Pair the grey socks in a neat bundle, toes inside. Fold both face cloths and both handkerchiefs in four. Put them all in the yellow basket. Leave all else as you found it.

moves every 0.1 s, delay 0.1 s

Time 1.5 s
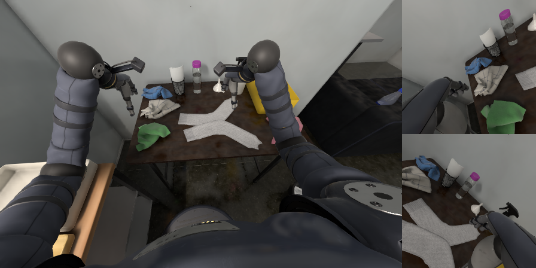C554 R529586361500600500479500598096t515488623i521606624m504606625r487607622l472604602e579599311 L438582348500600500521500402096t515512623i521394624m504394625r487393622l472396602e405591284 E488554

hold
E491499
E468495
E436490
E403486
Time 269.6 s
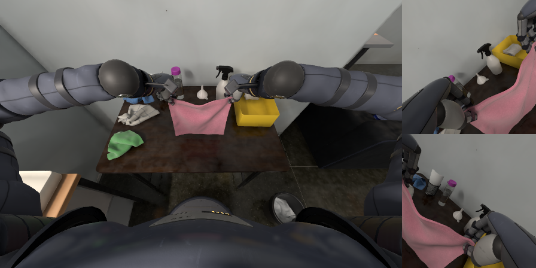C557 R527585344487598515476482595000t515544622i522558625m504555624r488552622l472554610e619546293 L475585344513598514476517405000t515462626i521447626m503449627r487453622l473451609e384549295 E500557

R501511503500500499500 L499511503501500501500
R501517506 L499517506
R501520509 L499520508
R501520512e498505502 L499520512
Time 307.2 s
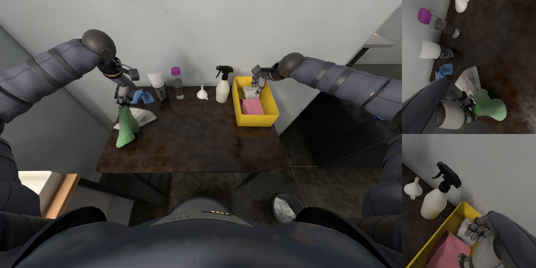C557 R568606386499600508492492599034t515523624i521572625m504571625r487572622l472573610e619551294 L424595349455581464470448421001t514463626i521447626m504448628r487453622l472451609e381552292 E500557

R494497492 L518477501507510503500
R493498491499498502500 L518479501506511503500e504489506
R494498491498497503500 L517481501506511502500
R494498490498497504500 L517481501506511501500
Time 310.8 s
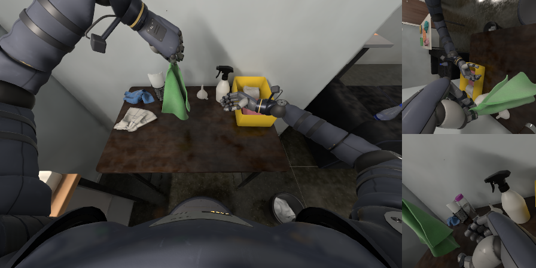C557 R527608360406526480479500598034t515523624i521572625m504571625r487572622l472573610e619586279 L478558362505578562412474540000t517461626i521445627m503448628r487453622l472451609e396545306 E500557

L500499500500501500500
hold
hold
L500500500
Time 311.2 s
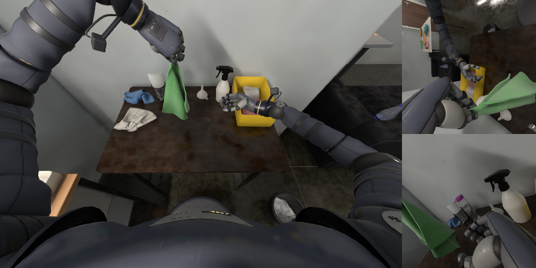C557 R527609360405526480480500598034t515523624i521572625m504571625r487572622l472573610e618586279 L478558362506578562412474541000t517461626i521445627m504448628r487453622l472451609e396546306 E500557

hold
hold
hold
hold
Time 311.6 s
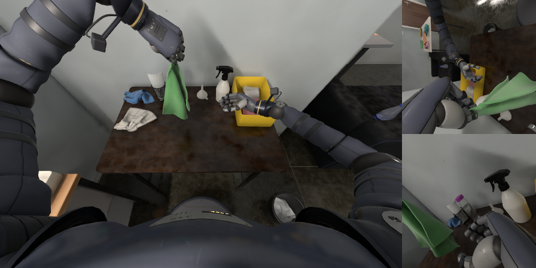C557 R527609360405526480480500598034t515523624i521572625m504571625r487572622l472573610e618586279 L478558362506578562412474540000t517461626i521445627m504448628r487453622l472451609e396546306 E500557

hold
hold
hold
hold
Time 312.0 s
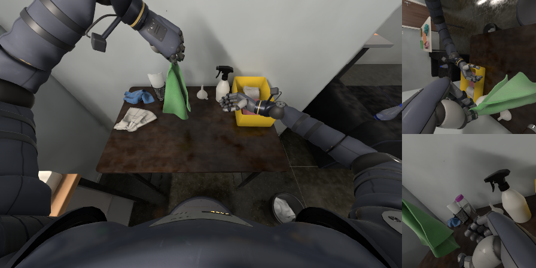C557 R527609360405526480480500598034t515523624i521572625m504571625r487572622l472573610e618586279 L478558362506578562412474540000t517461626i521445627m503448628r487453622l472451609e396546306 E500557

hold
hold
hold
hold
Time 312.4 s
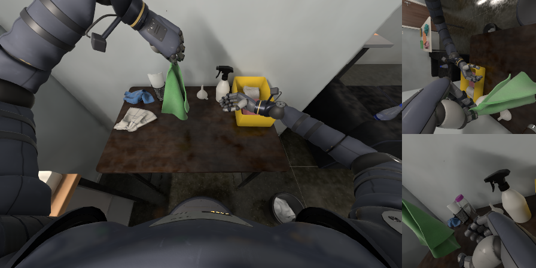C557 R527609360405526480480500598034t515523624i521572625m504571625r487572622l472573610e618586279 L478558362506578562412474540000t517461626i521445627m504448628r487453622l472451609e396546306 E500557

hold
hold
hold
hold
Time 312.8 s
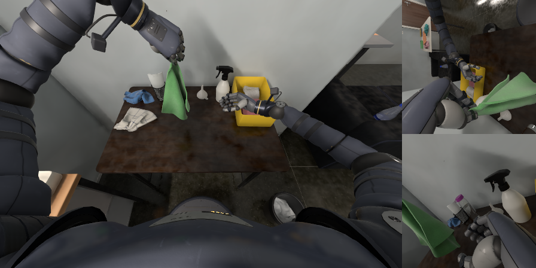C557 R527609360405526480480500598034t515523624i521572625m504571625r487572622l472573610e618586279 L478558362506578562412474540000t517461626i521445627m504448628r487453622l472451609e396546306 E500557

hold
hold
hold
hold
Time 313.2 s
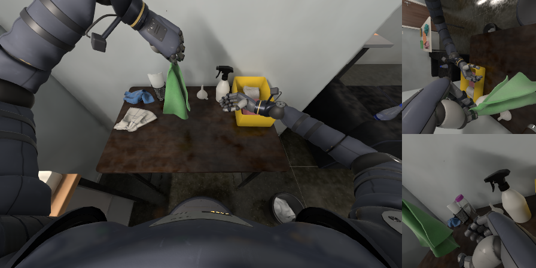C557 R527609360405526480480500598034t515523624i521572625m504571625r487572622l472573610e618586279 L478558362506578562412474540000t517461626i521445627m503448628r487453622l472451609e396546306 E500557

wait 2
R499500500 L500500499500497500500
R498499500e498503500 L500500499500494500500
R498499500e498504499 L500499499500491500500
R497499500e498503500 L500499499500488500500
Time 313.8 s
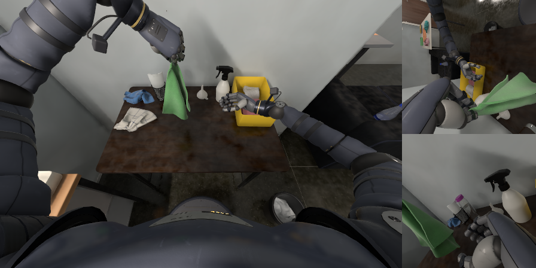C557 R527608360405526481480499598034t515523624i521572625m504571625r487572622l472573610e618587278 L478558362502578563410474535000t517461626i521445627m504448628r487453622l472451609e396545306 E500557

R497499500500500499500e499501501 L500500499499486500500
R497499501 L500500499499485500500
R497499501500500499500 L500499499500485500500
R497499501 L500499500500485500500
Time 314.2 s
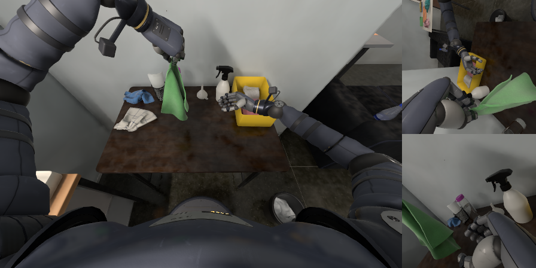C557 R525608361406527480480500598034t515523624i521572625m504571625r487572622l472573610e617587279 L477558362488579561404475515000t516461626i522445627m504448628r487453622l472451609e396542306 E500557

R497499500 L500499500500485500500
R497499500500500499500 L500499499500485500500
R497499501 L500500499500485500500
R498499501 L499500499500485500500
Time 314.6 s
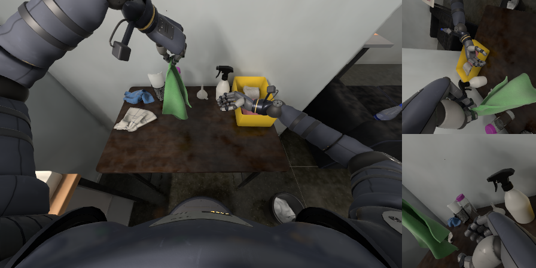C557 R524608361406528480479500598034t515523624i521572625m504571625r487572622l472573610e617586280 L477558361475579556404475492000t516461626i522445627m504448627r487453622l472451609e398540307 E500557

R497499501 L499499500500485499500
R497498501500500499500 L499499500500484499500
R497499500 L500500500500484500500
R497499500 L500500500500485500500
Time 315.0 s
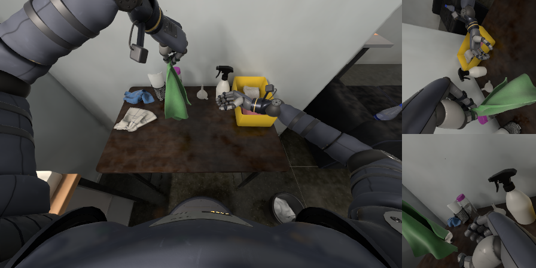C557 R523607361406529480479500598034t515523624i521572625m504571625r487572622l472573610e617586281 L476558361464579550407476472000t516462626i521446627m504448627r487453622l472451609e400538308 E500557

R497499501 L499499500500485500500e507491503
R497499501 L499499500500485500500
R497499501 L499499500500485499500
R497499501500500499500 L499500500500485499500
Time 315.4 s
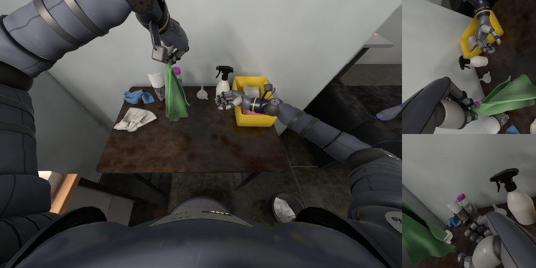C557 R521607362406529480479500598034t515523624i521572625m504571625r487572622l472573610e616586282 L475558361453579538418476449000t515462626i521446627m504448627r487453622l472451609e405535310 E500557

R497499501 L498500500500485499500
R497499500 L498499500500485500500
R496499500 L499499500499485500500
R497498501 L499500501500485499500
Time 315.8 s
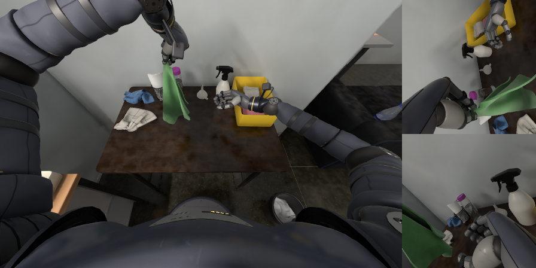C557 R520607362407530480480501598034t515523624i521572625m504571625r487572622l472573610e616585283 L474558361446580526431477431000t515462626i521446627m504449627r487453622l472451609e410533312 E500557

R497498501 L498500501500485499500
R497499501 L497499500500485499500e510494503
R497499501 L498499500500485499500e509488501
R497499501 L498500500500485499500e508483499
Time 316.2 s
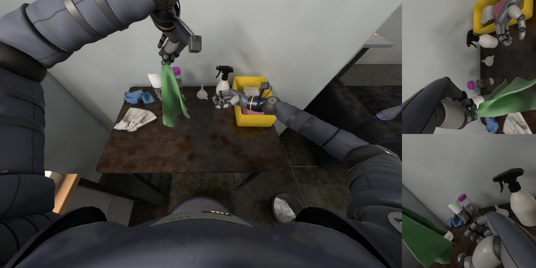C557 R519606362407530480479500598034t515523624i521572625m504571625r487572622l472573610e615585284 L473558360443581513449478417000t515462626i521447627m504449627r487453622l472451609e413530313 E500557

R497499501500500499500 L498499500501484499500e507482498
R497499500 L498499500501485500500e510483499
R497499500 L498500501500485500500e509483498
R497499501 L498500501500485499500e509482497
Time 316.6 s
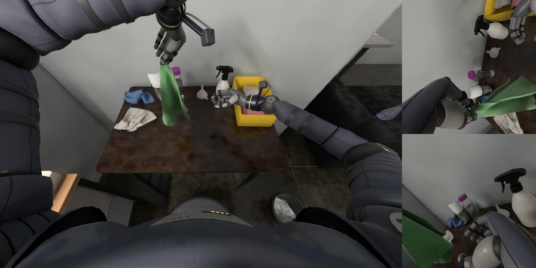C557 R517606363407530480479501598034t515523624i521572625m504571625r487572622l472573610e615584285 L472558360442582502467479408000t514462626i521447626m504449627r487453622l472451609e416524313 E500557

R497499501 L498499500501485499500e509484497
R497499500 L497499500501485499500e509485497
R497499500501500499500 L497499500501485499500e510485497
R497498501 L497499500501485499500e510486497
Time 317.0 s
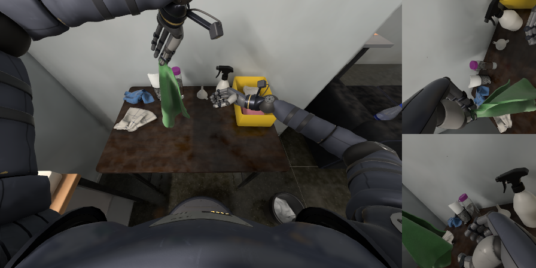C557 R516605363407531480479501598034t515523624i521572625m504571625r487572622l472573610e614584286 L471558360445583487492480402000t514462626i521447626m504449627r487453622l472451609e421515311 E500557

R497498501 L498500500501485499500e511487497
R497499501 L497500500501485499500e511487497
R497499500500500499500 L497499500501485500500e511487496
R497499500 L497499500501485500500e512487496
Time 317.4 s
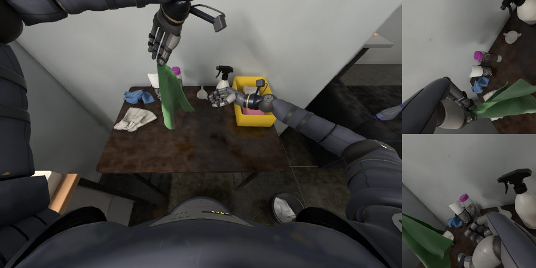C557 R515605364407532480479500598034t515523624i521572625m504571625r487572622l472573610e614583287 L470558359451584476515481403000t513462626i521448626m504449627r487453622l472451609e426509310 E500557

R497499501 L497499499501485499500e511488496
R496499501500500499500 L497499499502485499500e511489496
R497499500 L497500500502485499500
R497498500 L497499500501485499500
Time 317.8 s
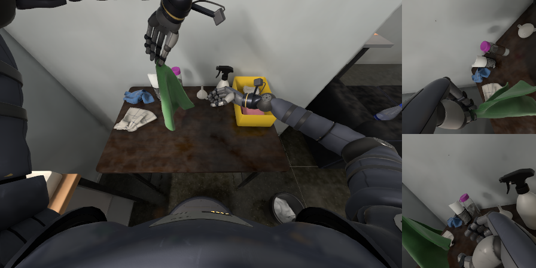C557 R513604364408533480479500598034t515523624i521572625m504571625r487572622l472573610e613582289 L469557359458585468537484409000t513462626i521448626m504448627r487453622l472451609e431505308 E500557

R497499501 L497500499501486500500
R497499501500500499500 L497500500501487500500e508496499
L498500500501490500500
R499499500 L499499499501493500500e506494497
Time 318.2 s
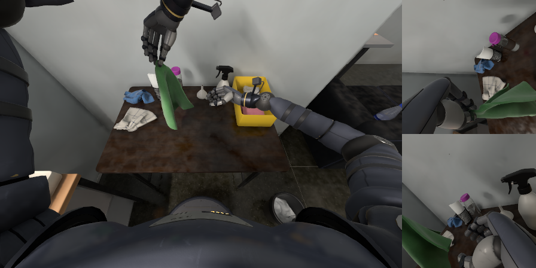C557 R512604364408533480479501598034t515523624i521572625m504571625r487572622l472573610e613581289 L468557359466586462553484417000t513462626i521448626m504448627r487453622l472451609e433505309 E500557

L499500499500496500500
hold
hold
hold
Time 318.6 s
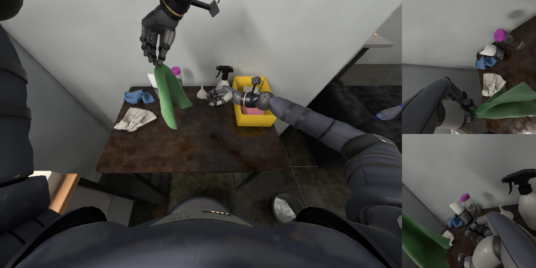C557 R512604364408534480479501598034t515523624i521572625m504571625r487572622l472573610e613581290 L468557359468586460559485421000t513462626i521448626m504448627r487453622l472451609e435504308 E500557

hold
hold
hold
hold
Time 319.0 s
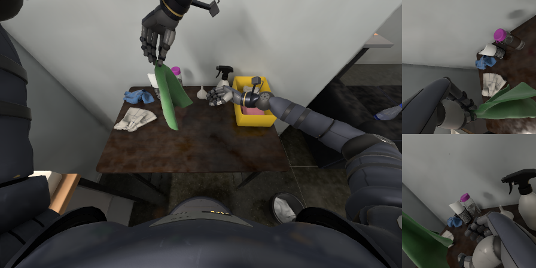C557 R512604364408534480479501598034t515523624i521572625m504571625r487572622l472573610e613581290 L468557359468586460559485421000t513462626i521448626m504448627r487453622l472451609e435504308 E500557

hold
hold
hold
hold
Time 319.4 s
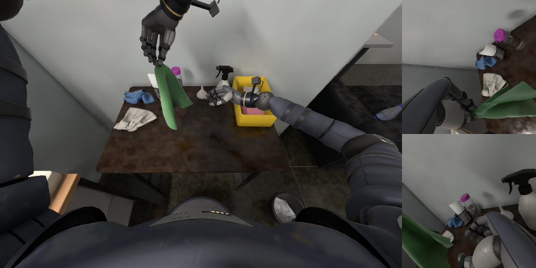C557 R512604364408534480479501598034t515523624i521572625m504571625r487572622l472573610e613581290 L468557359468586460559485421000t513462626i521448626m504448627r487453622l472451609e435504308 E500557

hold
hold
hold
hold
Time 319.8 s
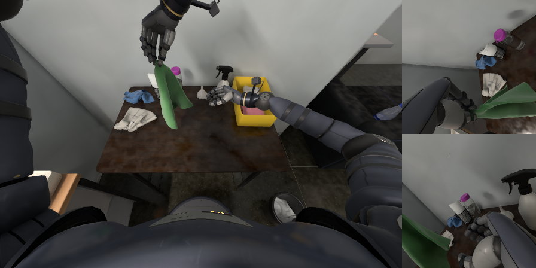C557 R512604364408534480479501598034t515523624i521572625m504571625r487572622l472573610e613581290 L468557359468586460559485421000t513462626i521448626m504448627r487453622l472451609e435504308 E500557

hold
hold
hold
hold
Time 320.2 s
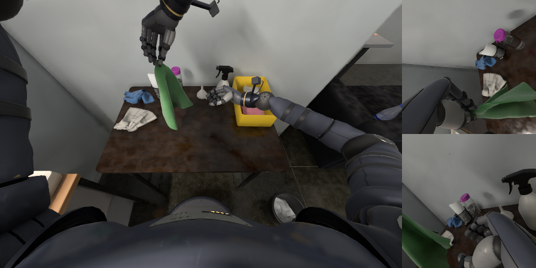C557 R512604364408534480479501598034t515523624i521572625m504571625r487572622l472573610e613581290 L468557359468586460559485421000t513462626i521448626m504448627r487453622l472451609e435504308 E500557

hold
hold
hold
hold
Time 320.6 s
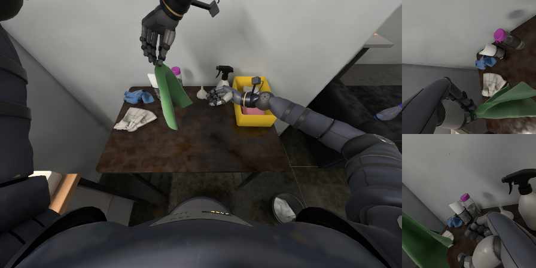C557 R512604364408534480479501598034t515523624i521572625m504571625r487572622l472573610e613581290 L468557359468586460559485421000t513462626i521448626m504448627r487453622l472451609e435504308 E500557

hold
hold
hold
hold
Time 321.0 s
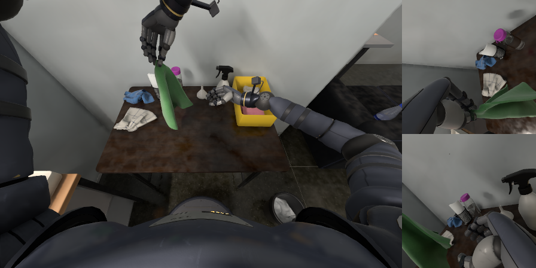C557 R512604364408534480479501598034t515523624i521572625m504571625r487572622l472573610e613581290 L468557359468586460559485421000t513462626i521448626m504448627r487453622l472451609e435504308 E500557

hold
R495500500500498501500t500501500m500499500r500499500
R490500500500495502500t500503500
R485501500499493504500t500508499i500497500m500498500
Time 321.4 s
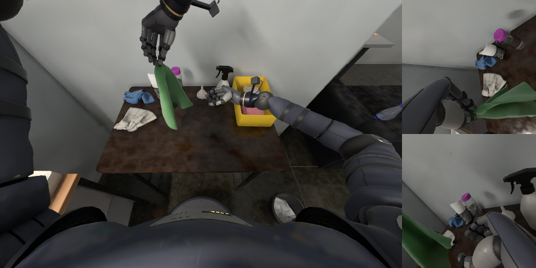C557 R510604364408533478477500597033t515523624i521572625m504571625r487572622l472573610e612581290 L468557359468586460559485421000t513462626i521448626m504448627r487453622l472451609e434504308 E500557

R482502500499492504500t500501500i500499500m500499500
R480503499499492504500t500498500
R480502499499494503500m500501500
R481502498
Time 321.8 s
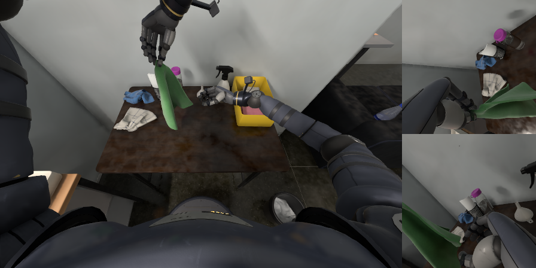C557 R501605363410526466465500594031t515524624i521570625m504570625r487571622l472573610e602589294 L468557359468586460559485421000t513462626i521448626m504448627r487453622l472451609e435504308 E500557

R482502498
R483503497e492500506
R484503497e492500505
R485503497e492502504
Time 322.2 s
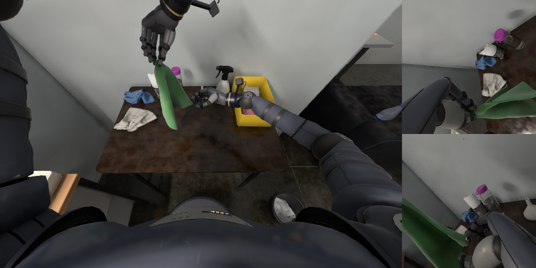C557 R494606362410526466465500594032t515524624i521570625m504571625r487571622l472573610e598589297 L468557359468586460559485421000t513462626i521448626m504448627r487453622l472451609e435504308 E500557

R488503498500500500500e494502503
R491503498e495501503
R494502499e497501502
R497501499e498501501
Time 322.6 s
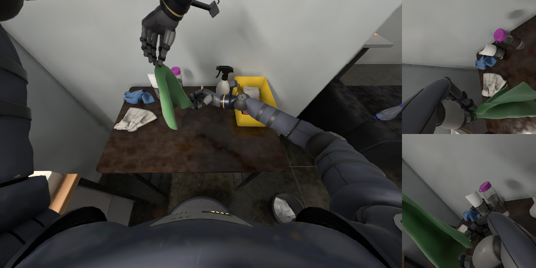C557 R489607362410526466464500593032t515524624i521570625m504571625r487571622l472573610e596590298 L468557359468586460559485421000t513462626i521448626m504448627r487453622l472451609e435504308 E500557

hold
hold
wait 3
Rt500502500i500498500m500497500r500496500l500497500
Rt500503500i500496500m500495500r500495500l500496500
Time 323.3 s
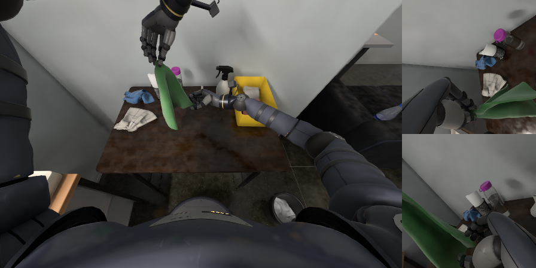C557 R489608362410526466465500593032t515524624i521570625m504571625r487571622l472573610e596590298 L468557359468586460559485421000t513462626i521448626m504448627r487453622l472451609e435504308 E500557

Rr500495500l500496500
Rt500503500i500496500m500497500l501497500
Rt500499500i500501500m501500500
Rt500504500i500499500m500499500
Rt500499500i500501500
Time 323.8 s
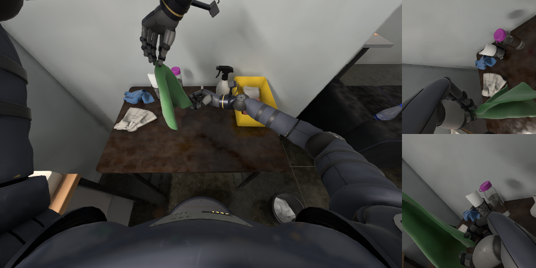C557 R489608362410526466465500593025t515527624i521567625m504566625r487565622l473568610e596590298 L468557359468586460559485421000t513462626i521448626m504448627r487453622l472451609e435504308 E500557

Rt500504500i500497500m500498500
Rt499500500i500499500m500499500
Rt500503500
Rt500501500i500499500m500498500r500497500l500497500
Rt500503500i500496500m500495500r500495500l500495500
Rt500503500m500496500l500495500
Ri500496500
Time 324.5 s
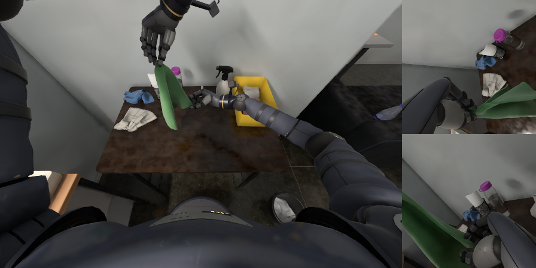C557 R489608362410526466465500593016t515531624i521563625m504561625r487562622l473564610e596590298 L468557359468586460559485421000t513462626i521448626m504448627r487453622l472451609e435504308 E500557

Rt499500500i501500500
Rt500505499i500498500m500498500
Rt500499500i500501500m500499500
Rt501505499i499497499m500499499
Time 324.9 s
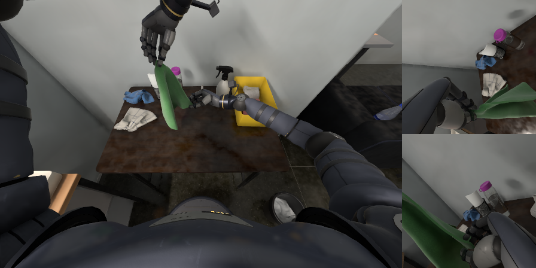C557 R489608362410526466465500593010t515535623i521560625m504559625r487560622l473562610e596590298 L468557359468586460559485421000t513462626i521448626m504448627r487453622l472451609e435504308 E500557

Rt500502501i500496500m500498500r500496500l500496500
Rt500502501i500497501m500496501r500494500l500494500
Rt499502501i500497501m500496501l500494500
Rt500504500i500495500m500495500r500494500l500494499
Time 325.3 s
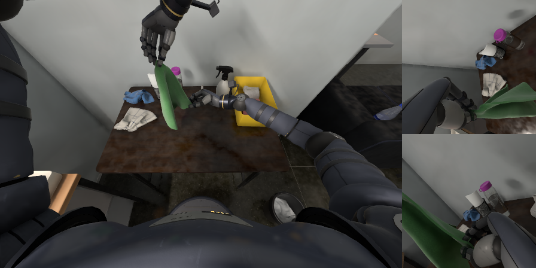C557 R489608362410526466465500593005t515536624i521557626m504556626r487555622l473557610e596590298 L468557359468586460559485421000t513462626i521448626m504448627r487453622l472451609e435504308 E500557

Rt500505500i500494500m500494500r500494500l500494499
Rt500505500i500494500m500494500r500494500l500494500
Rt500506500i500493499m500494500r500495499l500495500
Rt500508499i500493498m500495499l500497500
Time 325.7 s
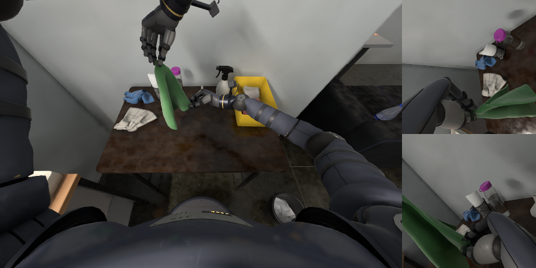C557 R489608362410526466465500593000t515538626i521553627m504551627r487548622l472550609e596590298 L468557359468586460559485421000t513462626i521448626m504448627r487453622l472451609e435504308 E500557

Rt500509497m500496498
Rt501516495i499491497m501494497
Rt501521492i498488495m501493496
hold
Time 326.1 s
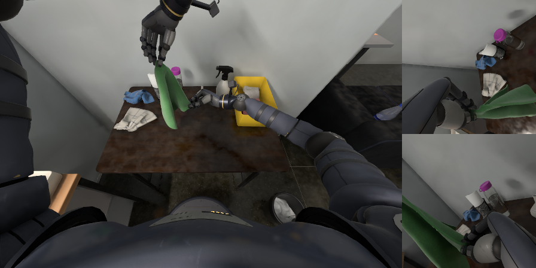C557 R489608362410526466465500593000t515538626i521552626m504549627r487547621l472549609e596590298 L468557359468586460559485421000t513462626i521448626m504448627r487453622l472451609e435504308 E500557

hold
hold
hold
hold
hold
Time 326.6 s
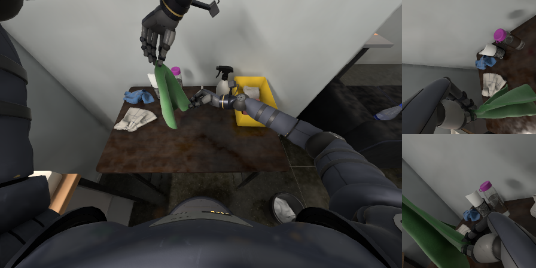C557 R489608362410526466465500593000t515539625i521553626m503549626r487547621l472549609e596590298 L468557359468586460559485421000t513462626i521448626m504448627r487453622l472451609e435504308 E500557

hold
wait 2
R505499499501499498500 L500501499501502499500
R511497498502498496500 L501503497503505498500
R515495496504497493500 L502505495505508497500
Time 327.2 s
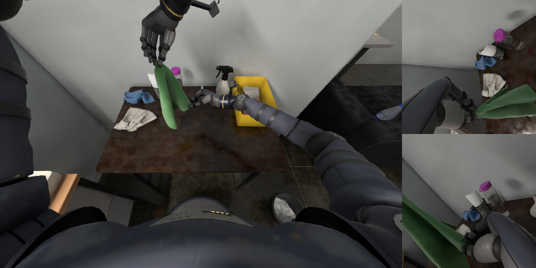C557 R491607361411529465464500593000t515539625i521553626m503549626r487547621l472549609e598588298 L468558358468587462557485419000t513462626i521448626m504448627r487453622l472451609e433503307 E500557

R518494494504497491500 L502507493506510496500
R521493494505497489500e520473501 L501508493506511495500
R522491494505497488500e520471500 L501509493507512495500
R522490493505498488500e519470499 L502510492507512495500
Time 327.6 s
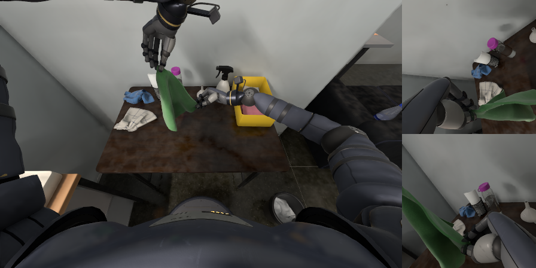C557 R499605359418544464460499591000t515539625i521553626m503549626r487547621l472549609e606577298 L468561356469592475543490410000t513462626i521448626m503448627r487453622l472451609e424503305 E500557

R521491492505498488500e519469497 L503510492506511494500
R521489492506499487500e517470496 L503510492506511494500
R520488492506500487500e517469494 L502511491506512493500
R520487490505501487500 L502513491506512493500
